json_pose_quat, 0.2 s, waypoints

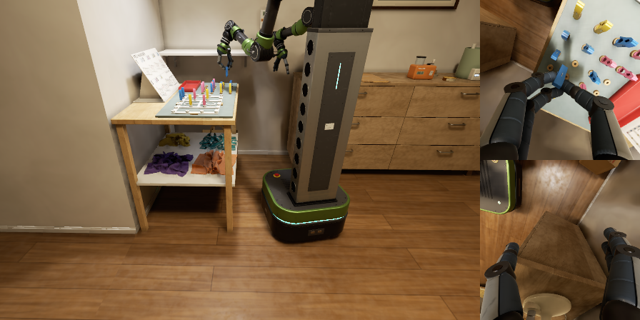R 618 0 867, 2 -6 -100, 94 35 0, 126, tips 0 -75 146, 12 74 147, -12 74 147. L 493 426 916, 2 -10 -99, -21 97 -11, 0, tips 0 9 143, 12 -13 146, -12 -1 143. Base. Camera -1268 636 1188, 87 -15 -48, -17 -99 0
{"right": {"position": [0.618, 0.000, 0.867], "rotation": [0.026, 0.570, 0.821, -0.019], "gripper": 0.126, "thumb": [0.000, -0.075, 0.146], "index": [0.012, 0.074, 0.147], "middle": [-0.012, 0.074, 0.147]}, "left": {"position": [0.493, 0.426, 0.916], "rotation": [0.007, -0.108, 0.993, -0.053], "gripper": 0.000, "thumb": [0.000, 0.009, 0.143], "index": [0.012, -0.013, 0.146], "middle": [-0.012, -0.001, 0.143]}, "base": [0.000, 0.000, 0.000]}

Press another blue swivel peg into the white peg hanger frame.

{"right": {"position": [0.618, 0.000, 0.868], "rotation": [0.025, 0.574, 0.818, -0.018]}, "left": {"position": [0.440, 0.476, 0.920], "rotation": [0.003, -0.105, 0.993, -0.053], "thumb": [0.000, 0.000, 0.139], "index": [0.012, 0.000, 0.141], "middle": [-0.012, 0.003, 0.141]}, "base": [0.001, 0.000, 0.000]}
